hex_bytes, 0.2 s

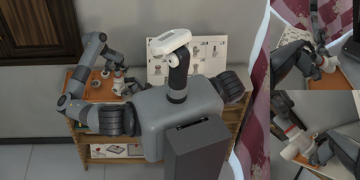R -138 1264 1114, -94 30 -13, -14 -1 99, 51, tips 16 12 124, 27 80 125, 6 79 125, -14 42 57. L -154 1137 1119, 0 100 -2, -100 0 2, 30, tips 18 -14 109, 27 -79 110, 6 -44 73, -13 -40 65. Base. Camera 1325, -4 75 66, 100 6 0

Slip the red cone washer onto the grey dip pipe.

800800800800800800A0B8008008008008008008008008008008008007E581072680D7F77D6AEC80080080080080080080080180C80380180D800800800
